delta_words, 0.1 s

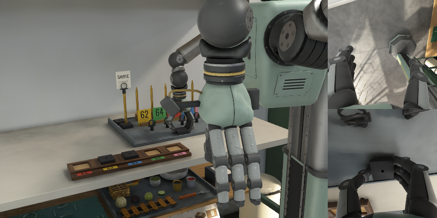R 60 502 1459, 1 100 1, 94 -1 35, 46, tips 0 -32 144, 23 31 146, 0 31 146, -23 31 146. L 86 243 494, 0 100 0, -14 0 99, 126, tips 0 76 145, 23 -74 147, 0 -74 147, -23 -74 147. Base. Camera 527, -1 27 96, 100 3 0

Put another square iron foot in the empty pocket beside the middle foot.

R right 1 up 3 near 1 tipaway 0 close 15t500533487i500480495m500481495r500481495 L right 0 B500500500
